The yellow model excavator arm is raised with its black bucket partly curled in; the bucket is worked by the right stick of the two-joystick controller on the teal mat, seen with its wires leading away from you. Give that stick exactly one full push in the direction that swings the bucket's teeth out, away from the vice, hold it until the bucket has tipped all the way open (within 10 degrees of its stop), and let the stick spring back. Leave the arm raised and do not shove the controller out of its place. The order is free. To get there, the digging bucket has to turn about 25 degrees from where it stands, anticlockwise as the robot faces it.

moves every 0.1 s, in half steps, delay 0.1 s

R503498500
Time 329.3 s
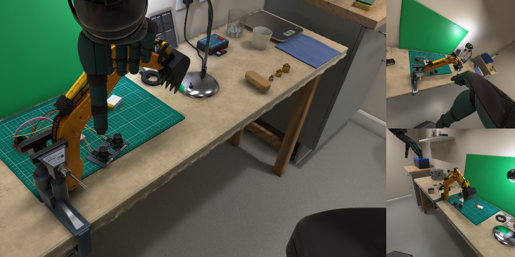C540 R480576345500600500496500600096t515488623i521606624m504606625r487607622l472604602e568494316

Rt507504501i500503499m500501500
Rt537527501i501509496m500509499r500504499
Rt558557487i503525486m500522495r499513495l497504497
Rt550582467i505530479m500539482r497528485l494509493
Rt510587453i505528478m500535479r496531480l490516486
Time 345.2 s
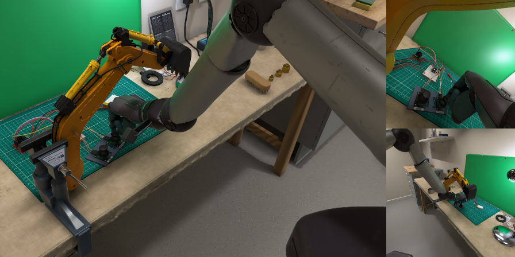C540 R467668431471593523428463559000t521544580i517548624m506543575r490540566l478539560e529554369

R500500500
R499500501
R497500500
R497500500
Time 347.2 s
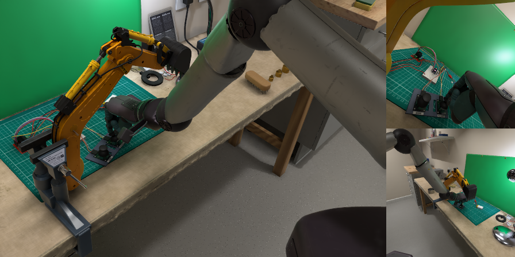C540 R465669432471593523428463559000t521544580i517549625m506543575r490540566l478539560e529556370

hold
hold
R501500499
R500500500
Ri500499500
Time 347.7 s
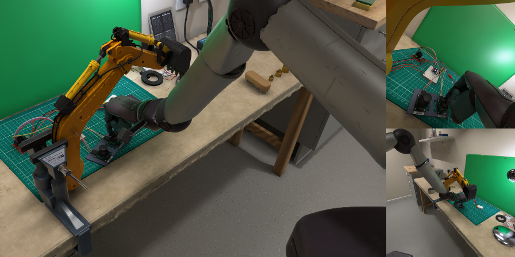C540 R465669432471593523428463559000t521544580i517549625m506543575r490540566l478539560e529556369

hold
R501500499
hold
Ri500499500
hold
R503498497
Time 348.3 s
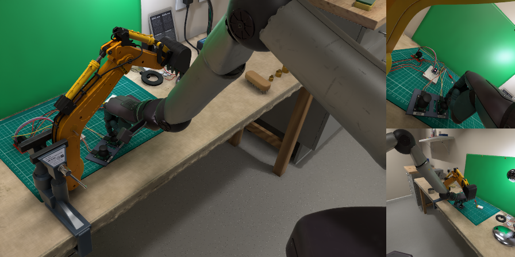C540 R464669432471593523428463559000t521544580i517549625m506543575r490540566l478539560e529557370

R506494497
R508492497
R508488497
R510486496
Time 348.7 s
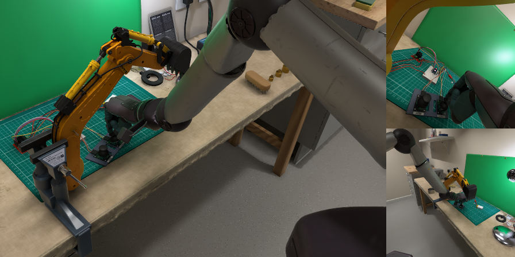C540 R465669432471593523428463559000t521544580i517547624m506543575r490540566l478539560e529555369

R510484496
R511482494
R514480494
R520478488
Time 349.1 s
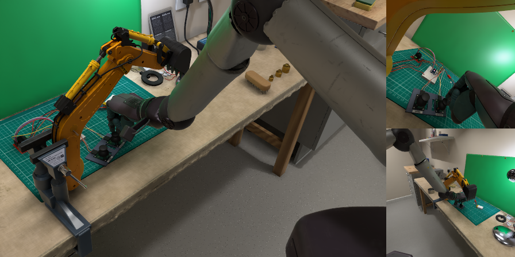C540 R467666432471593523428463559000t521544580i517547624m506543575r490540566l478539560e530553369

R525480480e498474484
R532478470e497470480
R539478460e498466479
R549474453e505456480
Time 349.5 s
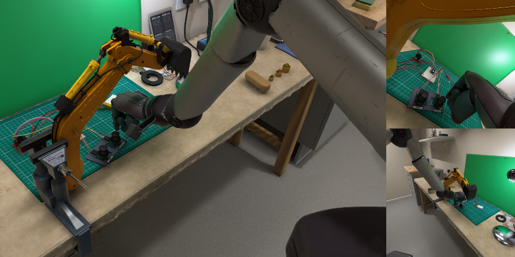C540 R471663428471593523428463559000t521544580i517547624m506543575r490540566l478539560e530547366

R558470445e510454481
R565466438e514446477
R570464431e515444476
R571462427500500500500e517446474
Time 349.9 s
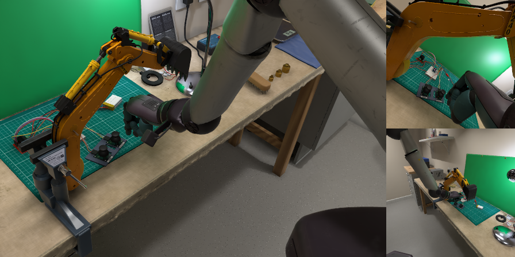C540 R480658419471593523428463559000t521544580i517547624m506543575r490540566l478539560e532538362

R574462424e518444473
R571462424e521448473
R569464425
R564466431
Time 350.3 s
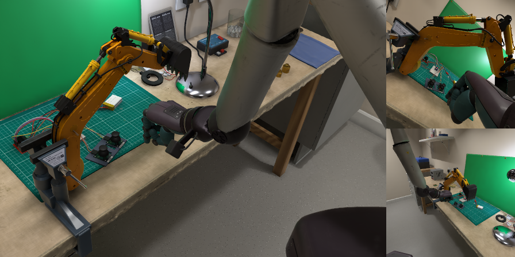C540 R492652406471593524428463559000t521544580i517547624m506543575r490540566l478539560e535529358

R560470438500500500500
R550474448
R539480460
R526486473
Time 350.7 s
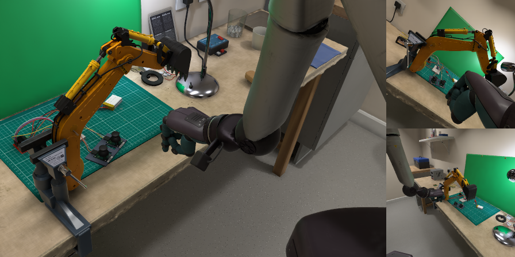C540 R502647396471593524428462559000t521544580i517547624m506543575r490540566l478539560e538523355

hold
hold
hold
hold
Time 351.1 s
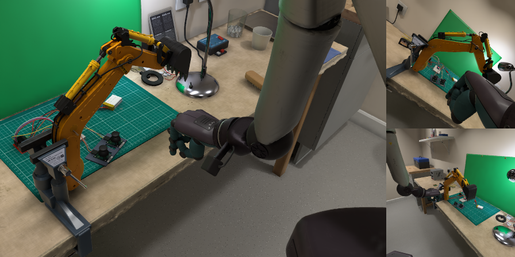C540 R504646394471593524428463559000t521544580i517547624m506543575r490540566l478539560e539522354

Rt500500502i499504501
Rt499499514i498518504m500501511r500499505l500499501
Rt497484537i499533505m499510532r500501524l501497514
Rt495456541i501549501m498538547r498527550l499510538
Rt495446526i502540497m498559537r497555550l494543546
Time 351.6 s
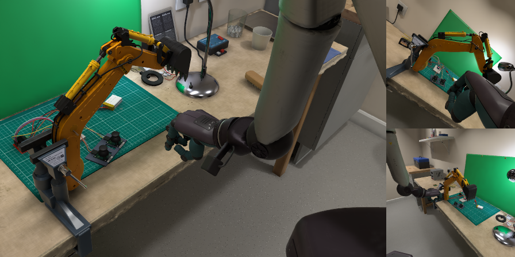C540 R504646394471593524428463559022t518529616i516578629m505554608r489542594l478536577e539522354

Rt497461507m499552517r497563528l494566527
Rt499482498i502512497r500542505l496551506
Rt500494498i503506498r501518497l499527493
Rt500497499m500503500r501506499l500509496
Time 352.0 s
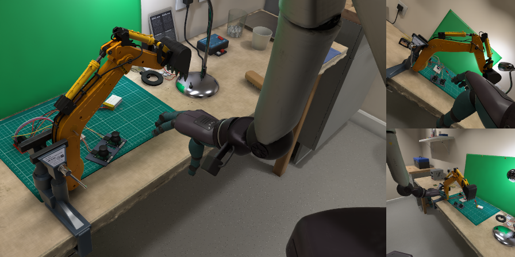C540 R504646394471593524428463559096t515489623i520605624m504606625r488605622l472601604e539522354

Ri502501500
Rr500501500
hold
hold
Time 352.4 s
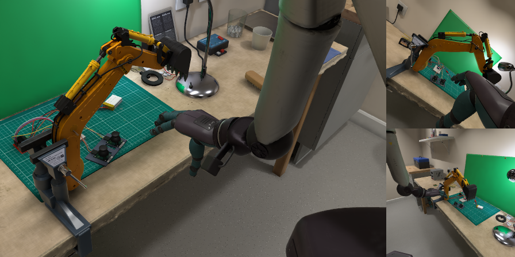C540 R504646394471593524428463559096t515488623i521606624m504607625r488606622l472604602e539522354

hold
hold
hold
hold
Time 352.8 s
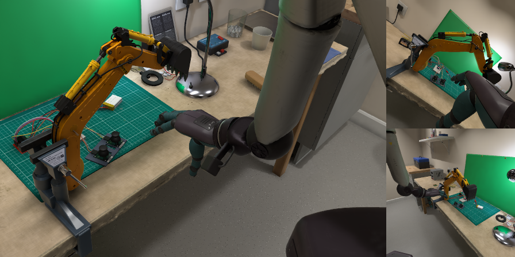C540 R504646394471593524428463559096t515488623i521606624m504607625r488607622l472604602e539522354

hold
hold
hold
hold
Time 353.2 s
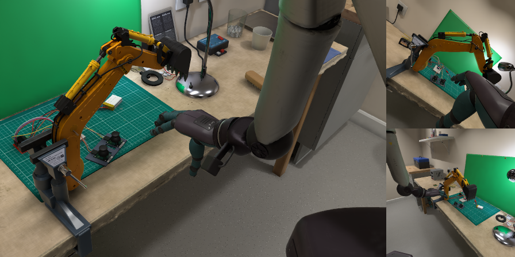C540 R504646394471593524428463559096t515488623i521606624m504607625r488607622l472604602e539522354

done
